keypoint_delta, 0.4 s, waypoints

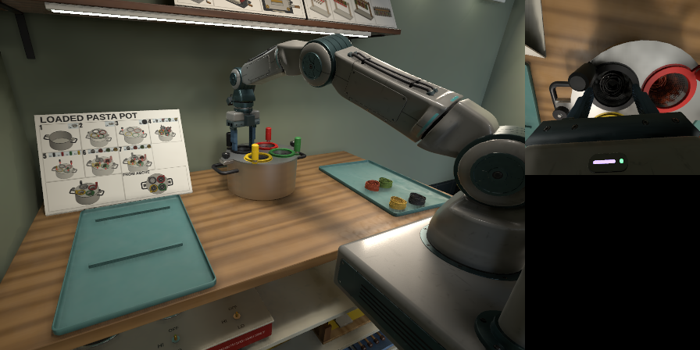R -61 276 947, 0 100 0, 76 0 65, 64. Base. Camera 1308, 1 38 93, 100 -2 0

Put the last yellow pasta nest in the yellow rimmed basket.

R500498500503501503496501497 B500500500
